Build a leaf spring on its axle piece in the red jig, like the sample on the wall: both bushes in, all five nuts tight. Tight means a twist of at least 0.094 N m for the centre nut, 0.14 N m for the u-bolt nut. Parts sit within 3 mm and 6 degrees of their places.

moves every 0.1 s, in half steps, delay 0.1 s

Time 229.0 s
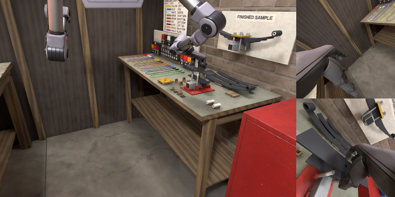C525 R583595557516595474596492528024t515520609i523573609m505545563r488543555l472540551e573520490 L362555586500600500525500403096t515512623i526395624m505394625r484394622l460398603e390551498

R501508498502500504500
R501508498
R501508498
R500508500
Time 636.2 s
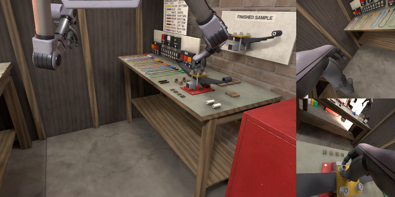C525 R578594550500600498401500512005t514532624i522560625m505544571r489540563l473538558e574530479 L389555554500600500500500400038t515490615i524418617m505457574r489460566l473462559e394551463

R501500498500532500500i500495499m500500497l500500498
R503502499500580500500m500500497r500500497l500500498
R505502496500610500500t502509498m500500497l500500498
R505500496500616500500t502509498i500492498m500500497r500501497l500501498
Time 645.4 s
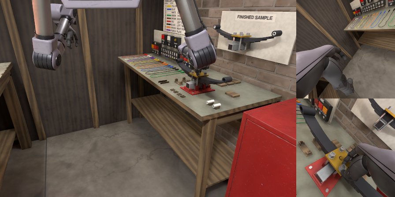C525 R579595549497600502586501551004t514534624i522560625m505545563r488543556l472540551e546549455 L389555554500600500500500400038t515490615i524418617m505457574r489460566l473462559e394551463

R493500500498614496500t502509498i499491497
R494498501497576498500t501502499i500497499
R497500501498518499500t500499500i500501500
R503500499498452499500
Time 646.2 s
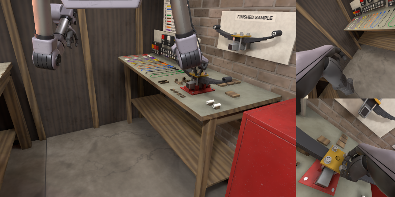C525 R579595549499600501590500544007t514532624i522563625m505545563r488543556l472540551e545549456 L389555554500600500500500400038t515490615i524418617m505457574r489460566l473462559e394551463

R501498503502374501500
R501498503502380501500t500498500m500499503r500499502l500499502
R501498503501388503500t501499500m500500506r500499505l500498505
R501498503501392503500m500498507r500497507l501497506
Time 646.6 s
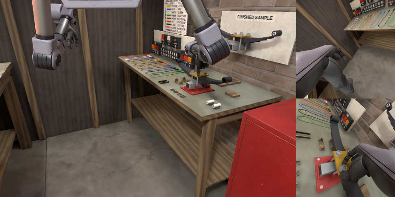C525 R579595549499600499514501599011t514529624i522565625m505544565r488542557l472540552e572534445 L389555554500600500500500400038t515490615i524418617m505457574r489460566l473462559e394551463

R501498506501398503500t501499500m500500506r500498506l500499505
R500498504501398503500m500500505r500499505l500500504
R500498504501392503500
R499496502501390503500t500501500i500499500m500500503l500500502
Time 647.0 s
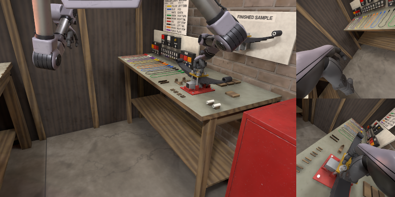C525 R579595550500600498443501582012t515528624i522565625m505544572r489540565l473538558e582527457 L389555554500600500500500400038t515490615i524418617m505457574r489460566l473462559e394551463

R496496502498384503500t500504500i500496500r500500501
R494498501498384503500m500500501
R493496503498420503500i500496500
R496498500499466502500t500499500i500498500
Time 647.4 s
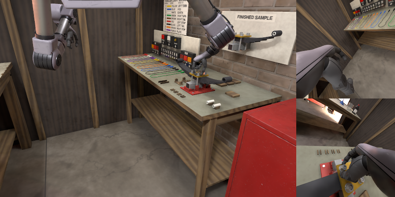C525 R579595550500600499403500526008t515530624i522563626m505543574r489540566l473538560e576529474 L389555555500600500500500400038t515490615i524418617m505457574r489460566l473462559e394551463

R499500497498492499500t501504499i500495498m500500499r500500499l500500499
R500500500498508499500t501509498i499491497m500500497r500500497l500500497
R502500501498552499500
R506500499500596500500t501510498m500500497r500500497
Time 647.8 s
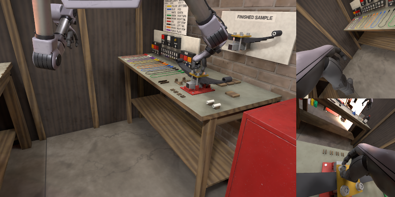C525 R578595550500600498401500517006t515531624i522559625m505544573r489540564l473538558e576530475 L389555555500600500500500400038t515490615i524418617m505457574r489460566l473462559e394551463

R506500494500616500500t501510497i499492497m500500497r500500497l500500498
R502500497502612501500t502511497i499489496m500500497l500500498
R500502496502608501500t503511496i499487495m500500497r500500497l500500498
R500500496503604502500m500500497r500501497l500500498
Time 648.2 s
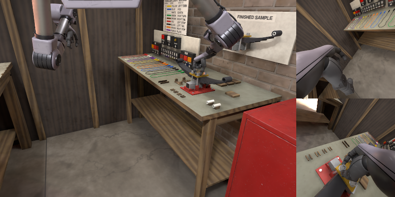C525 R579595550499600497442502582004t513533624i522560625m505544569r489540561l473538555e582527453 L389555554500600500500500400038t515490615i524418617m505457574r489460566l473462559e394551463

R499500497503602499500t504512497m500500497l500501498
R498500496503606499500m500500497r500501497l500501498
R498502496501608498500
R498502496501618498500m500501497r500501498l500501498
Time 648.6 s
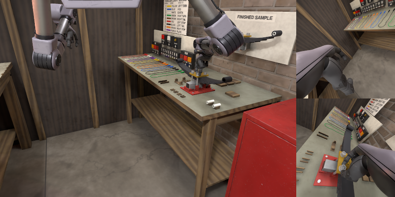C525 R579595549497600500511501599004t514533624i522559625m505544565r488541557l473539553e570536444 L389555554500600500500500400038t515490615i524418617m505457574r489460566l473462559e394551463

R497502498501626498500
R497502498499628497500
R497500498499626497500
R496502500499628497500
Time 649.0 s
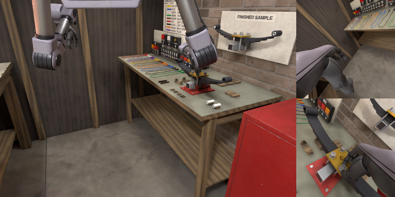C525 R579595549497600502584501555004t514533624i522559625m505545563r488542556l472540551e547548454 L389555554500600500500500400038t515490615i524418617m505457574r489460566l473462559e394551463

R494502501498620496500t503510497i499490497r500501500l500501500
R494500501497582498500t501504499i500496499
R496500502498532499500t500499500i500501500r500499500l500499500
R500502500498464499500r500499500l500499500
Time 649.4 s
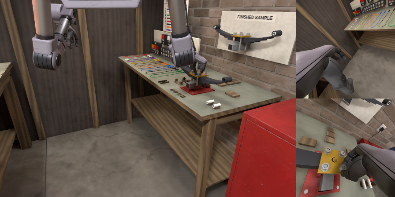C525 R578595549500600503599500489005t513533624i522560625m505545563r488543556l472540551e538550469 L389555555500600500500500400038t515490615i524418617m505457574r489460566l473462559e394551463

R503502499498410499500t501499500
R504502498498380499500t501499500i500501500
R504498500500374500500t500497500i500503500
R503498502502372501500t500497500
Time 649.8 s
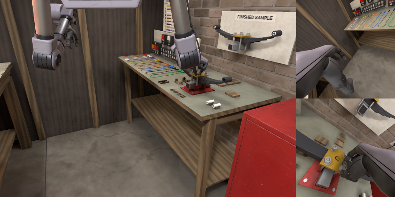C525 R579595549499600501587500550008t514531624i522562625m505545563r488542556l472539551e549547452 L389555554500600500500500400038t515490615i524418617m505457574r489460566l473462559e394551463

R501498503502374501500
R501498503502378501500m500499502r500500502l500500502
R501496503501386503500i500501500m500499506r500499505l500499504
R501498503501392503500t501499500m500498507r500500506l500499505
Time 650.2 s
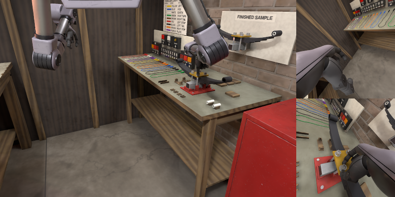C525 R579595549499600500518501598011t514528624i522564625m505544564r488542557l472539552e571535445 L389555554500600500500500400038t515490615i524418617m505457574r489460566l473462559e394551463

R501498506501396503500m500499507r500499506l500499505
R500496504501398503500m500500506r500499505l500499504
R498496503501394503500i500501500
R495496504501388503500r500500502l500500502
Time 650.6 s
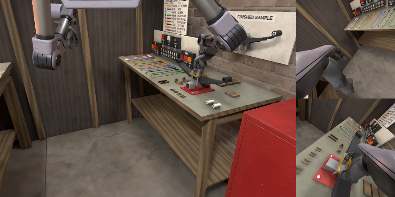C525 R579595550500600498447501585012t515527624i522565625m505543573r489540564l473538558e582527455 L389555554500600500500500400038t515490615i524418617m505457574r489460566l473462559e394551463

R495496504501382503500t500504500i500497500l500500501
R495496504499378502500r500500501
R494498501498412503500t500504500
R494498501496458502500t500504500i500497500
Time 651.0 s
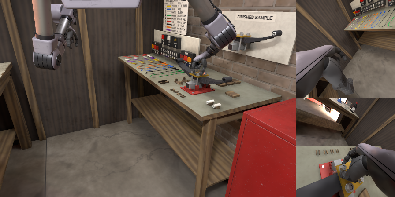C525 R579595550501600499404501529009t515530624i522563625m505543574r489540566l473538559e577529473 L389555554500600500500500400038t515490615i524418617m505457574r489460566l473462559e394551463

Rt500501500i500497500
Rt501502499i500499499
R500500500500502500500t501506498i500495498m500500498r500500497l500500498
Rt501507498m500500497
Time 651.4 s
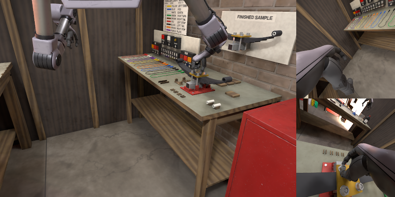C525 R578595550500600498401500511006t515531624i522561625m505543574r489540566l473538559e573530480 L389555554500600500500500400038t515490615i524418617m505457574r489460566l473462559e394551463

Ri500495499m500500497r500500497l500500497
R500500500i499494499m500500497r500500497
R500500500500502500500t501507498m500500497r500500497l500500498
R503500499500540500500i499493498m500500497l500500498
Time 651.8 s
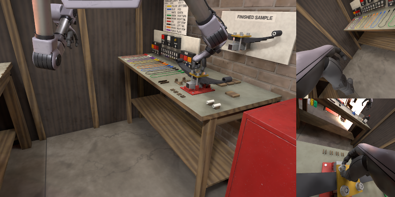C525 R578595550500600498401500512005t514532624i522561625m505543571r489540563l473538557e574530479 L389555554500600500500500400038t515490615i524418617m505457574r489460566l473462559e394551463

R504500498500588500500t502508498m500500497r500500497l500500498
R503500495500612500500t502509498i499492497m500500497l500500498
R502500497500612500500t502511497i499490496m500500497r500501497l500501498
R502502497502610501500t503511497i499488496m500500497l500501498
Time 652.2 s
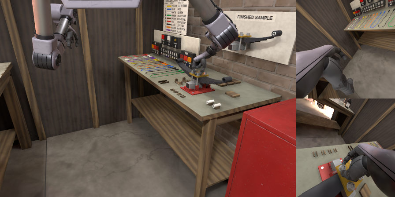C525 R579595550500600497418501557004t514533623i522560625m505543567r489540559l473538554e580528464 L389555554500600500500500400038t515490615i524418617m505457574r489460566l473462559e394551463

R499500497504606500500t503512497i499488496m500501498l500501498
R499500497504604500500m500501498r500501499
R498500496503604499500l500501499
R498500496501608498500m500501499r500501499l500501499
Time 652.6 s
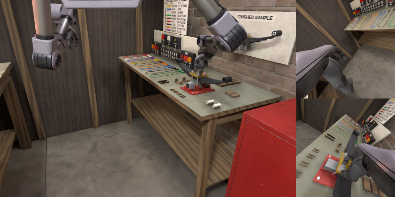C525 R579595550498600499481501598004t513533624i522560625m505544564r488541557l473539552e578530448 L389555554500600500500500400038t515490615i524418617m505457574r489460566l473462559e394551463

R498502496501614498500
R498502496501622498500
R497502498501628498500
R497502498499626497500
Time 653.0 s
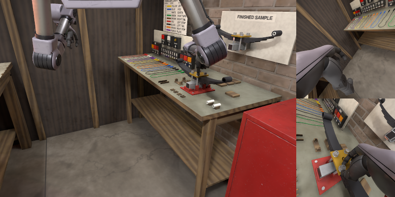C525 R579595549497600501566501575004t513534624i522560625m505545563r488542556l472540551e553546449 L389555554500600500500500400038t515490615i524418617m505457574r489460566l473462559e394551463

R496502500499628497500
R496502500497626498500t504511497i499489496r500501500l500501500
R494500501497592498500t502505499i500495499
R496500502497544498500t500499500i500501500r500499500l500499500
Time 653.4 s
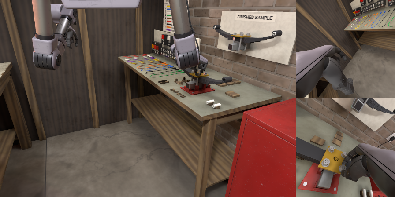C525 R579595548499600503600501498004t513534624i522560625m505545563r488543556l472540551e539550468 L389555554500600500500500400038t515490615i524418617m505457574r489460566l473462559e394551463

R499502502498478499500r500499500l500499500
R503502502498420499500t500499500
R506500499500386500500t500499500i500501500
R503500499500372500500t500498500i500502500
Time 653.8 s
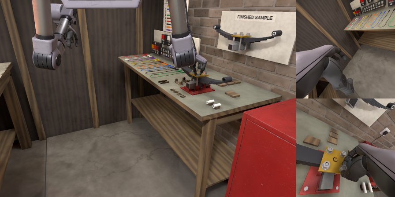C525 R579595549499600502597500524007t513532624i522561625m505545563r488542556l472539551e544549458 L389555555500600500500500400038t515490615i524418617m505457574r489460566l473462559e394551463

R502500501502372501500t500497500i500503500
R501500503502372501500t500497500i500503500
R501498503502378501500i500502500
R501498503502384501500t501499500m500499502r500500502l500500501
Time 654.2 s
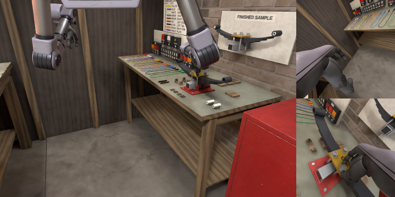C525 R579595549498600500551501586011t513529624i522564625m505545563r488542556l472539551e560543446 L389555554500600500500500400038t515490615i524418617m505457574r489460566l473462559e394551463

R501498503502390501500m500499504r500499503l500499503
R502498504501396503500m500499506r500499505l500499504
R500498504501396503500t501499500m500499505r500499505l500499504
R498498503501396503500
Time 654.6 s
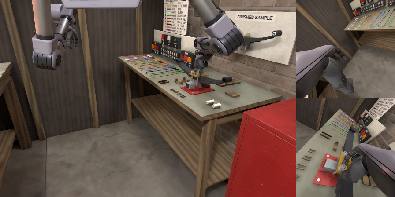C525 R579595550499600499466501594011t514528624i522565625m505544567r489541560l473538554e580528451 L389555554500600500500500400038t515490615i524418617m505457574r489460566l473462559e394551463

R498496503501394503500t501500500i500501500m500500505r500499505l500499504
R497496505499386502500t501504500i500498500m500500505l500499504
R495496504499378502500t501505500i500496500
R492496502498402503500
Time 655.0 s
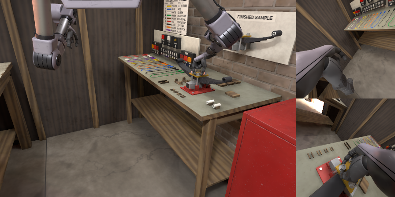C525 R579595550501600499410501544010t515529624i522564625m505543573r489540565l473537559e577529472 L389555554500600500500500400038t515490615i524418617m505457574r489460566l473462559e394551463

R493496500498448503500t500504500i500496500
R498500496497484501500t500501500i500499500
Rt501506498i500494498m500500498r500501499l500501499
R500500500498532499500t501506498m500500497r500500497l500500497
